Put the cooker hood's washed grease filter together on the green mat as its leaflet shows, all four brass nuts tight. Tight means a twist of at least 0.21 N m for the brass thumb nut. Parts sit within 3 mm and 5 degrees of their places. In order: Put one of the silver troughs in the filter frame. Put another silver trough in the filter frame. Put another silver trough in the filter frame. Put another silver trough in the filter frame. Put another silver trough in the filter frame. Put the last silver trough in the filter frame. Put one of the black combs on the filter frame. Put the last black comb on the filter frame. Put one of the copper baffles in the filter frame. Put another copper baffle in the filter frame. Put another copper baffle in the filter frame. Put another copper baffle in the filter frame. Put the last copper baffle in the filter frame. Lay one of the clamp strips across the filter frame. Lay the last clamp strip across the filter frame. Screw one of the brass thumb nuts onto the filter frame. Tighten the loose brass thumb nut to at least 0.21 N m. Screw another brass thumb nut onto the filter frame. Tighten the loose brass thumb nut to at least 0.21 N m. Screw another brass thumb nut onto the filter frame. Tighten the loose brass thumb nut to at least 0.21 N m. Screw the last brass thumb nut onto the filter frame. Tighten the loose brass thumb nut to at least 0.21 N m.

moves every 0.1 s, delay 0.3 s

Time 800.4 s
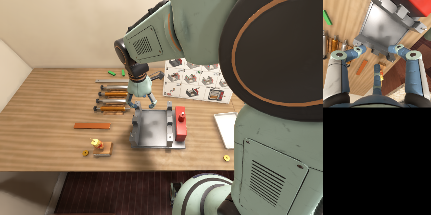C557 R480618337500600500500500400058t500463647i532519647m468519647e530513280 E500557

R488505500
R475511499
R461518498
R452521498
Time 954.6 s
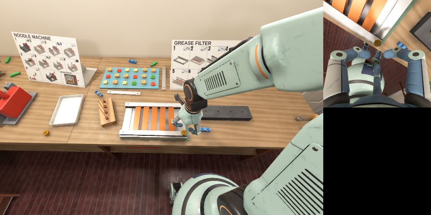C557 R528638320500600500600500509034t500475632i522512633m478512632e548506271 E500557

B507481499
B508478499
B510475499
B511471499
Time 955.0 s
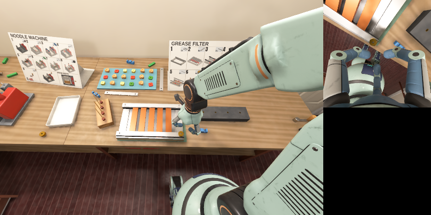C557 R528638320500600500600500509034t500475632i522512633m478512632e548506271 E500557

B512468499
B512466499
B512465499
B513464499
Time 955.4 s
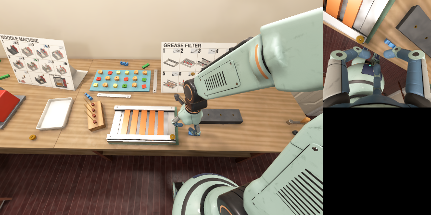C557 R528638320500600500600500509034t500475632i522512633m478512632e546506270 E500557

B514463499
B514462498
R501500501 B514462498
B514462499
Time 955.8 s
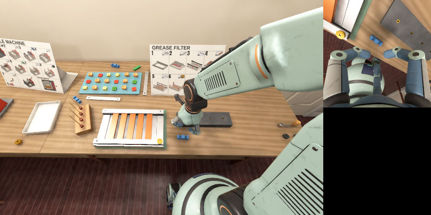C557 R528638320500600500600500509034t500475632i522512633m478512632e546506270 E500557

B514463499
B513465499
B511468499
B511471499
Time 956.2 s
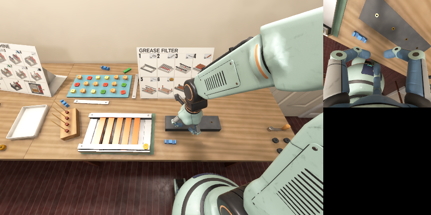C557 R528638320500600500600500509034t500475632i522512633m478512632e546506270 E500557

B510473499
B509476499
B507479499
B506484499
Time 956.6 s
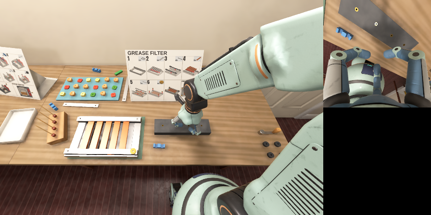C557 R528638320500600500600500509034t500475632i522512633m478512632e546506270 E500557

B504488500
B503492500
hold
hold
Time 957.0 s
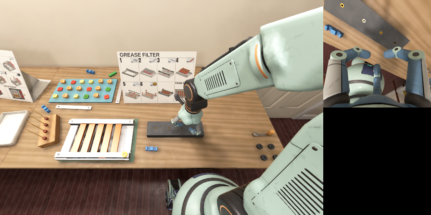C557 R528638320500600500600500509034t500475632i522512633m478512632e547506271 E500557

hold
Rt500501501i499501501m500500501
Rt500513504i497500507m502499507
Rt500530508i495500516m504498516
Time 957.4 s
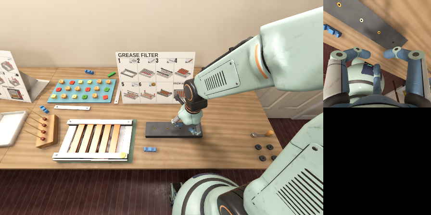C557 R528638320500600500600500509034t500475632i522512633m478512632e548506271 E500557

Rt500544503i496502520m502498520
Rt500545491i493500514m505496514
Rt500529489i492498505m506496505
Ri494498500m506497501
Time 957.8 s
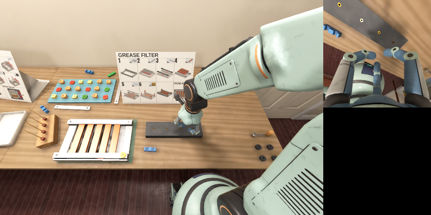C557 R528638320500600500600500509025t500489638i521513642m478512641e547506271 E500557

Ri496498500m505497500
Rt500502498
R502501500500498500500t500501499m501499500
R508505499502493501500
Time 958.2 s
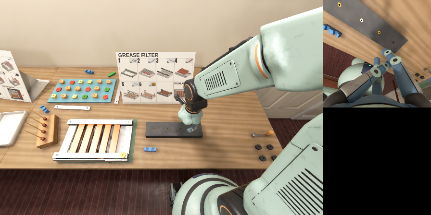C557 R528638320500600500600500509032t500532631i514513655m483509655e548506271 E500557

R516508504503486503500
R526505524504480504500
R532501543506475504500
R534498552507473503500
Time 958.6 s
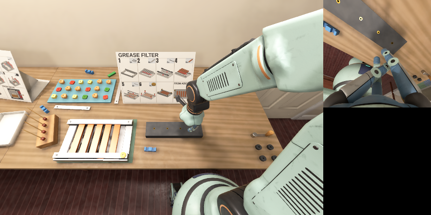C557 R531639320499600502599501516030t500534630i513513656m485508655e548506271 E500557

R533497554508473502500
R531497553509473502500
R531496554509473502500
R530496553510474501500
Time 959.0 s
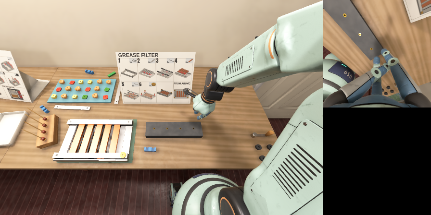C557 R541640336492599507589504546030t500534630i513513656m484508655e552509278 E500557

R529497554510474500500
R526497555511474500500
R524498557512474500500
R520499558512475499500
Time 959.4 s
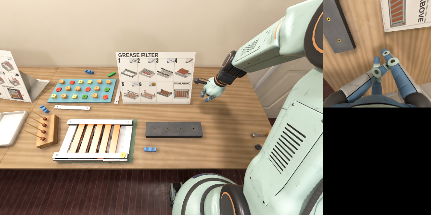C557 R554638360484598515564499577030t500534630i513513656m484508655e558514290 E500557

R516500560512475498500
R510500559513475498500
R504502561514475498500
R495504560514476498500
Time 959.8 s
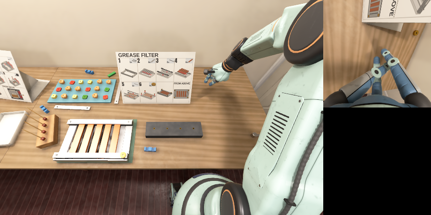C557 R565637388476594523526483595030t500534630i513513656m484508655e565524304 E500557

R487507560514476497500
R479510558515476496500
R473515553516477496500
R469522547516478496500
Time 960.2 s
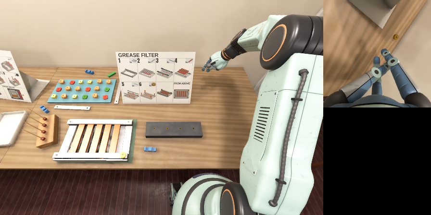C557 R565638414469590530489465593030t500534630i513513656m484508655e569539318 E500557

R465527541516478495500
R463530534516479495500
R465530525514482496500
R472525516511487497500
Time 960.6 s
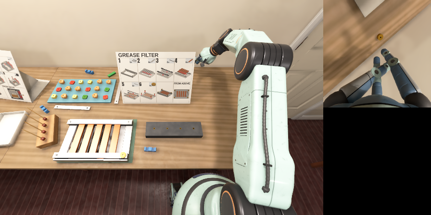C557 R553645436462585537457448574030t500534630i513513656m484508655e567559330 E500557

R480520510509491497500
R489510505505495499500
hold
hold
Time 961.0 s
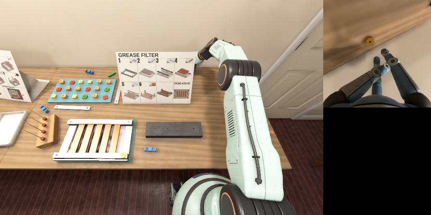C557 R540657445457580542438440551030t500534630i513513656m484508655e562577337 E500557

R498504501500500499500
R496509502499501498500
R496511503498501498500
R497512503
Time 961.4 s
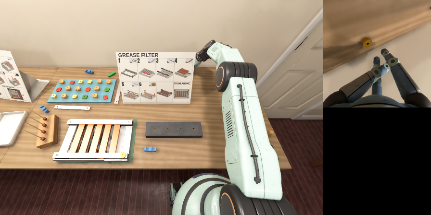C557 R538658446456579543436439547030t500534630i513513656m484508655e561580337 E500557

R499515502
R499517500
R500514500
R500510500
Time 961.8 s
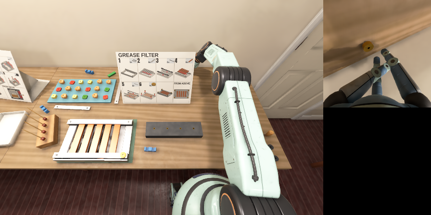C557 R537664447459581542435441549030t500534630i513513656m484508655e559585338 E500557

R502506498
R505503494
R510500490
R513499486499500499500
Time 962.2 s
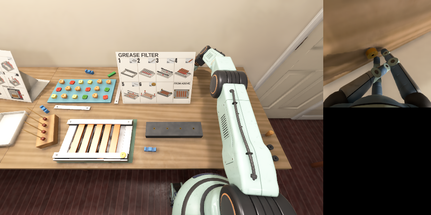C557 R537669447459581542435441549030t500534630i513513656m484508655e559590339 E500557

R516500483
R519500481498500499500
R521499478498499498500
R521499477497500497500
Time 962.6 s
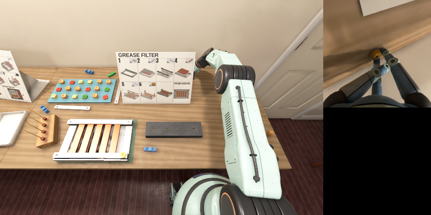C557 R541669442459581542435442549030t500534630i513513656m484508655e561583338 E500557

R521499477496500497500
R521499477495500496500
R520499479495500496500
R517499481495500496500
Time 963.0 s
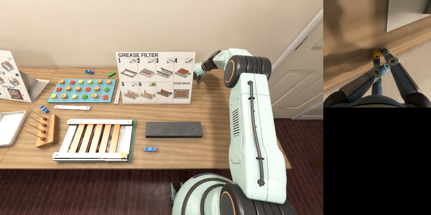C557 R551669433462584539433445551030t500534630i513513656m484508655e565573335 E500557

R515499484496500496500
R511499489497500497500
R507500493497500498500
R504499496498500498500
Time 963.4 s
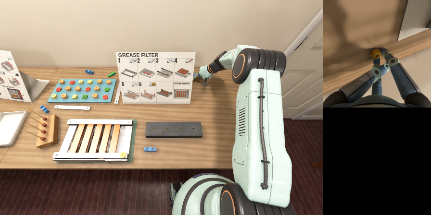C557 R559669424467588534430453554030t500534630i513513656m484508655e569565333 E500557

R501497499
R499494501499500499500
R498487501496502498500
R499481500494505496500
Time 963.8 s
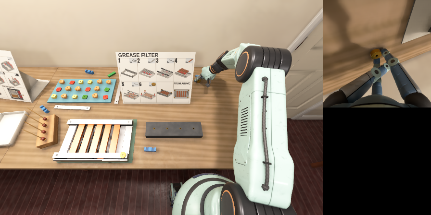C557 R562669421469590532429456555030t500534630i513513656m484508655e569563331 E500557

R500483500491508494500
R500489500490509493500
R500492500489510493500
R500492500489510493500
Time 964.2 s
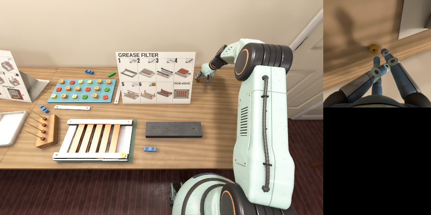C557 R562664422474592528430461560030t500534630i513513656m484508655e568560331 E500557

R500493500489510493500
R500493500489509493500
R500492501489509493500
R500493500490509493500
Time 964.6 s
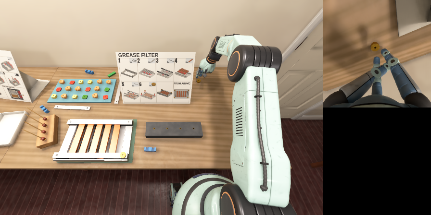C557 R562659421488598515437481576030t500534630i513513656m484508655e563562332 E500557

R500496500494506495500
hold
hold
R500500500
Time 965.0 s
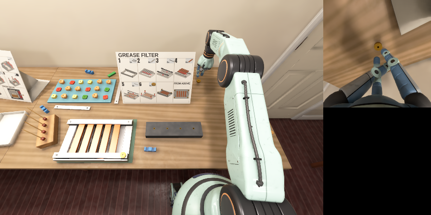C557 R563656421499600501447499585030t500534630i513513656m484508655e560572335 E500557

Rt500499501
Rt500485511i509504501m492505501
Rt500454524i528514501m473516501
Rt500425524i546523496m456526496
Rt500407505i548524490m455527490
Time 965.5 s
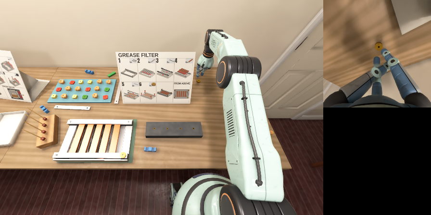C557 R563656421500600500448500585030t500533631i513513656m484508655e559573336 E500557

Rt500435495m468519490
Rt500464491
Rt500485494
Rt500493497
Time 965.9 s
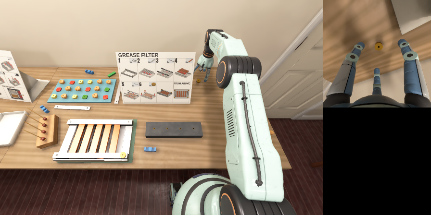C557 R563656421500600500448500585097t500456657i554532654m446531654e559573336 E500557

Rt500503498i496497499m505498499
Rt500512500i491494500m510494500
Rt500512500i491494500m509495500
Rt500509499i491495499m509495499
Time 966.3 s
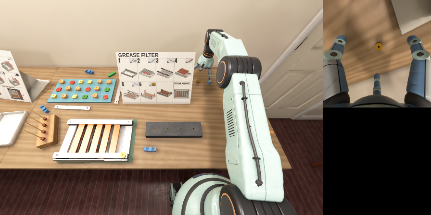C557 R563656421500600500448500585142t500419647i570541647m429541647e559573336 E500557

Rt500506499i491495499m509495499
Rt500505500i491495500m509495500
Rt500505500i489494500m510494500
Rt500506500i489494500m511494500
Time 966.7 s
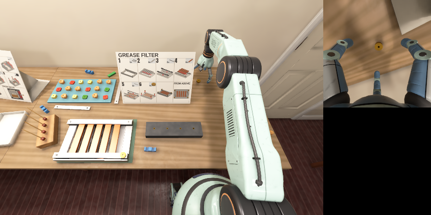C557 R563656421500600500448500585120t500432647i559534647m441534647e559573336 E500557

Rt500508500i490494500m510494500
Rt500509500i490494497m510494498
Rt500508500i490494493m510494494
Rt500508500i489494489m510494490
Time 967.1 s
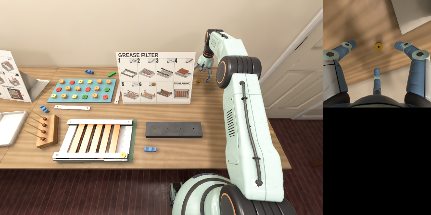C557 R563656421500600500448500585093t500440646i545526647m455526647e559573336 E500557

Rt500508500i489494489m511494488
Rt500512494i496498494m504498494
Rt500512490i497498497m504498496
Rt500512488i498499499m503498498
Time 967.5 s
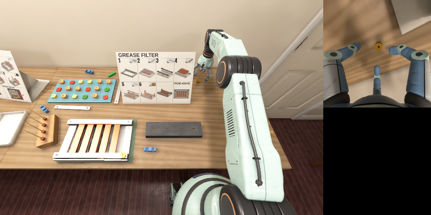C557 R563656421500600500448500585065t500451647i531518638m468518639e559573336 E500557

Rt500511493m502499499
Rt500510498i488493493m512493493
Rt500498501i499499500m501499500
Rt500498498
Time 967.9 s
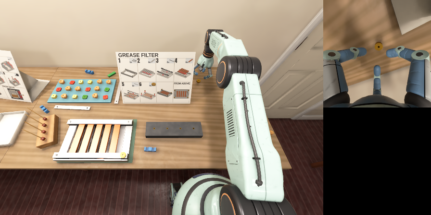C557 R563656421500600500448500585047t500467635i526515633m474515633e559573336 E500557

Rt500499498i505503503m495503503
Rt500505497i492496496m508496496
Rt500501499i501501500m499501500
hold
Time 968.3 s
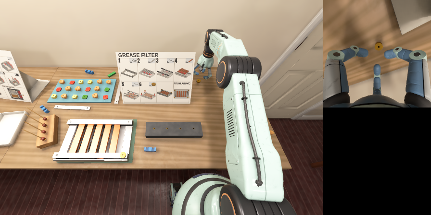C557 R563656421500600500448500585039t500469634i523513632m477513632e559573336 E500557

hold
R499512501
R498524503
R497530503
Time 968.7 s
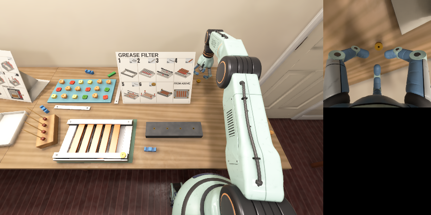C557 R563656421500600500448500585040t500471632i524514632m476514632e559573336 E500557

R498529502500499500500
R499524501
R500520500
R500514500
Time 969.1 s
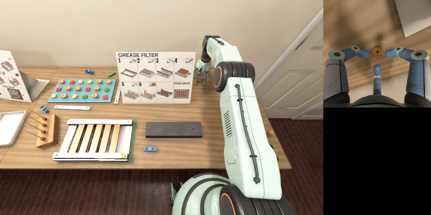C557 R562665422500600500447500585042t500471632i525515632m475515632e559580337 E500557

R500510500
R500505500
hold
hold
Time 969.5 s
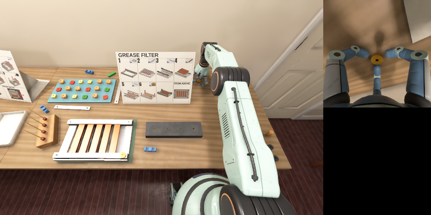C557 R562673422500600500447500585042t500471632i525515632m475515632e559586338 E500557

R500499500t500512501i490494501m510494501
R500497500
Rt500507500i493496500m507496500
Rt500501498i496497497m504497497
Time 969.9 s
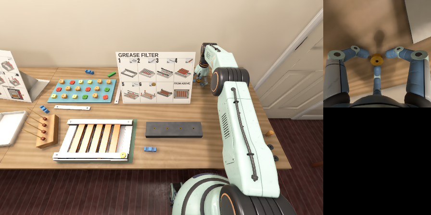C557 R562674422500600500447500585041t500472632i524515632m475515632e559587338 E500557

Rt500504495i493495493m508495493
R500499500t500507495i490494492m510494492
R500497500
R500495500t500506497i491496495m509496495
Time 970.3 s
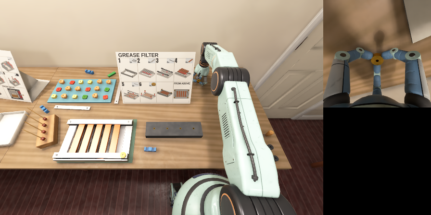C557 R562673422500600500447500585023t500480632i517510632m483510632e559586338 E500557

R500492500
R500488500
R500479500
R500471500
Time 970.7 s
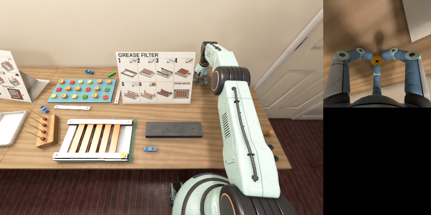C557 R562672422500600500447500585022t500481631i516509631m484509631e559585338 E500557

R500467500
R500469499
R500481500
R500493500
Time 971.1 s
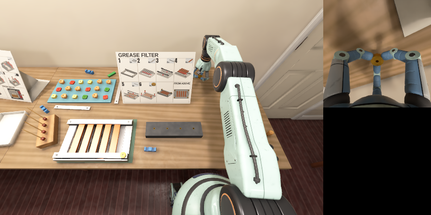C557 R562663422500600501447500585022t500481631i516509631m484509631e559580337 E500557

hold
hold
R508496489499493500500
R516491476499485500500
